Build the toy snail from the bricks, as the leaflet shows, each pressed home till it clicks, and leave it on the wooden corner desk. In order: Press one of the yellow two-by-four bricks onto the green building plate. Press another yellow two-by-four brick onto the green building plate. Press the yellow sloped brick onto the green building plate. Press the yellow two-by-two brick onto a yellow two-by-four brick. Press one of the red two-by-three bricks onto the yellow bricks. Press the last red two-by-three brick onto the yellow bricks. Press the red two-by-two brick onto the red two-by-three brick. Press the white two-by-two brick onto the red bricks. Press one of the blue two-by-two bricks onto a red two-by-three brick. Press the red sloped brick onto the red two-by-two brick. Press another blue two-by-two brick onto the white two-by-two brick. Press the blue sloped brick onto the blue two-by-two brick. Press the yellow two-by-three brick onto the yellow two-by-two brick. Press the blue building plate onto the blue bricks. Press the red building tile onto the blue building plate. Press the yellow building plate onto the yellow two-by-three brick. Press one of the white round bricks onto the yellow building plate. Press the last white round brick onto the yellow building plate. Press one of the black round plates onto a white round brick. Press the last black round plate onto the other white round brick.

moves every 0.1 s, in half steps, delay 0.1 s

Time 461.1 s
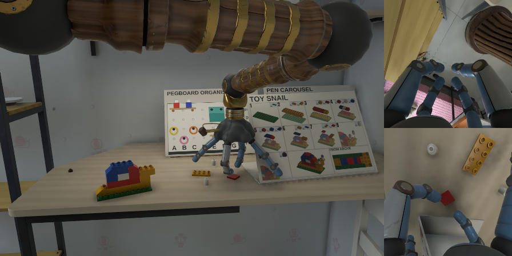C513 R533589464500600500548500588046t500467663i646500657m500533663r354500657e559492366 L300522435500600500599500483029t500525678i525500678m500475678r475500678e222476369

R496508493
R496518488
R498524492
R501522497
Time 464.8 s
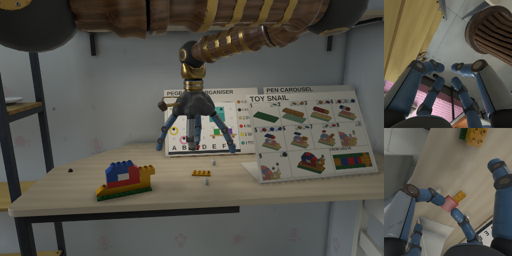C513 R498565454500600500514500599025t500478662i616500677m500522662r384500677e558478369 L300522435500600500599500483029t500525678i525500678m500475678r475500678e222476369

R403484473498470501500e480494549
R401488474501470502500e476494553
R400492472501470502500
R400494471498470501500
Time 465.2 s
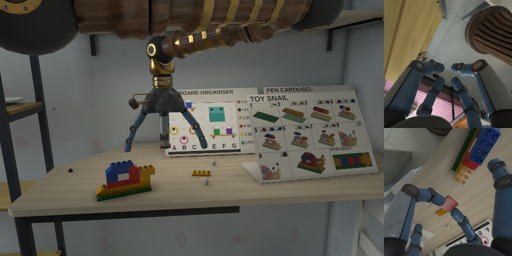C513 R476562448501600501491499600025t500478662i615500677m500522662r384500677e554475379 L300522435500600500599500483029t500525678i525500678m500475678r475500678e222476369

R400500471498470501500
R399506473499470503500e456508572
R411514476499474503500
R434522477501480502500
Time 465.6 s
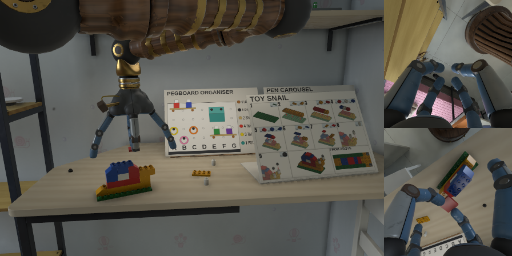C513 R453563442501600500468500595025t500478662i615500677m500522662r384500677e546476394 L299522435500600500599500483029t500525678i525500678m500475678r475500678e222475369

R461528482501488502500
R486524491
R500516496498498501500
R504506498
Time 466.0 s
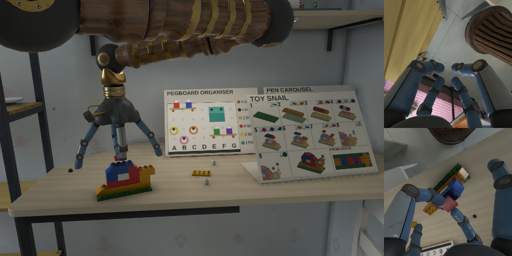C513 R445568440500600500461500592025t500478662i615500677m500522662r384500677e540481401 L299522435500600500599500483029t500525678i525500678m500475678r475500678e222475369

R502500499501500502500
hold
R501500497
R504502498
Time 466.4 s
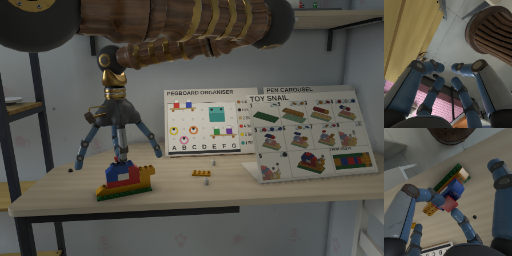C513 R445569440500600500461500592025t500478662i615500677m500522662r384500677e541481401 L299522435500600500599500483029t500525678i525500678m500475678r475500678e222475369

R505504497
R505504497
R504504498
hold
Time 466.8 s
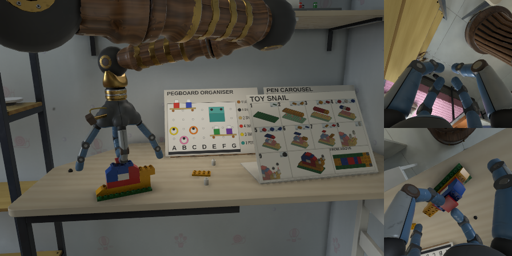C513 R446570440500600500461500592025t500478662i615500677m500522662r384500677e541482400 L299522435500600500599500483029t500525678i525500678m500475678r475500678e222475369

hold
Rt500505497m499493496r501500500
hold
hold
R503502496500498500500
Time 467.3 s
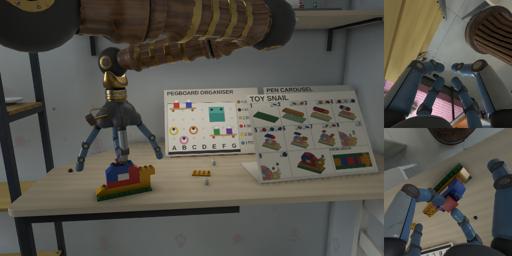C513 R446570440500600500461500592025t500478662i615500677m500523663r385500677e541482400 L299522435500600500599500483029t500525678i525500678m500475678r475500678e222475369

hold
R503504496
R503506496
hold
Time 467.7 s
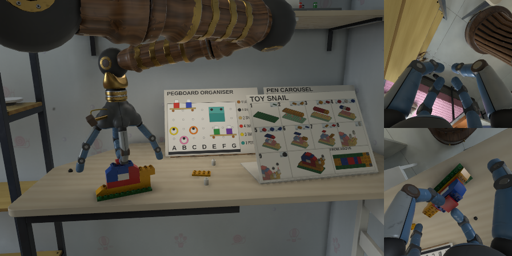C513 R446571440500600500460500592025t500478662i615500677m500523663r385500677e541483400 L299522435500600500599500483029t500525678i525500678m500475678r475500678e222475369

hold
R504502498t500506496i502500499m499490494r498500499
R504506498t500511492i504500498m499484489r496500498
R501510497t500514490i503500499m499479485r497500499
R501516497i500501500r499500500
R501518497i498500501r502500501e496502506
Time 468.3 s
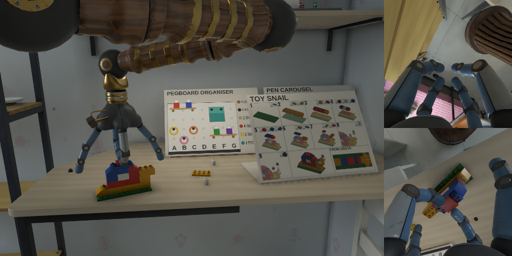C513 R446572440500600500460500592025t500478662i618500676m500523662r383500676e541483400 L299522435500600500599500483029t500525678i525500678m500475678r475500678e222475369

R503516496m500478485e496504505 Le502506508
R503516496i498500501
hold
hold
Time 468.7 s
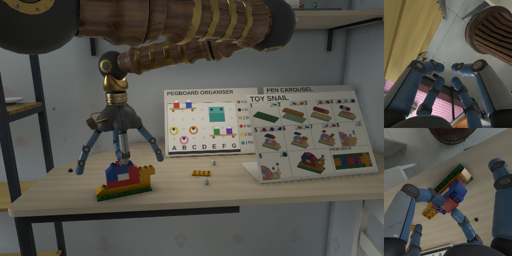C513 R446573440500600500460500592025t500478661i617500677m500523662r383500676e541483400 L299521435500600500599500483029t500525678i525500678m500475678r475500678e222476370

hold
R503508496t500510494m500483490
R503500496t500504498m500494497
R504498498t500499500m500501500
R504496498
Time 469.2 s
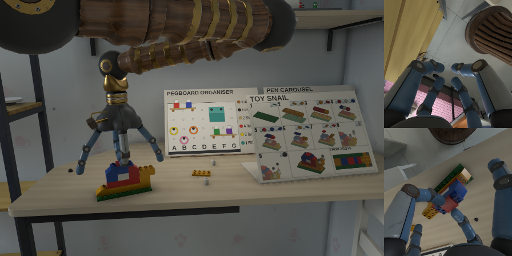C513 R446572440500600500460500592025t500478662i616500677m500523662r384500676e541483400 L299522435500600500599500483029t500525678i525500678m500475678r475500678e222476370

Rt500497500m500502500
Rt500494500i509500496m500505500r492500496
Rt500491501i517500491m500508501r484500491
Ri522500486m500507501r483500490
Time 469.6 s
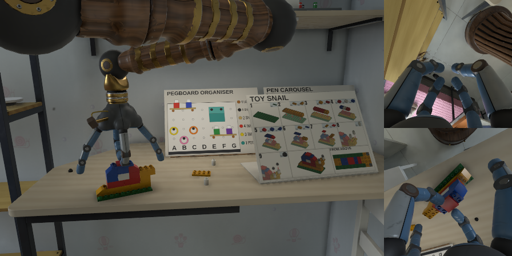C513 R446572440500600500460500592030t500475662i618500676m500525662r382500676e541483400 L299522435500600500599500483029t500525678i525500678m500475678r475500678e222476369

Ri518500487m500505501r484500490
Ri513500490r488500491
R501496497t500498501i509500493m500499500r489500491
R501492497t500500499i503500498m500496498r494500496
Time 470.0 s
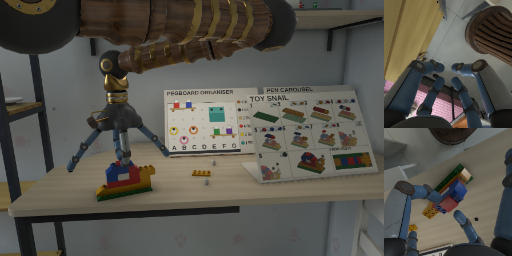C513 R446572440500600500460500592044t500468663i639500663m500532663r363500665e541483400 L299522435500600500599500483029t500525678i525500678m500475678r475500678e222476369

R504484498t500501500i502500498m500499500r495500496
R507474501t500501499m500498499r499500499
R521472510500506500500t500502499i498500502m500496498r504500503
R544482525500514500500t500498501i502500498m500501501r499500499
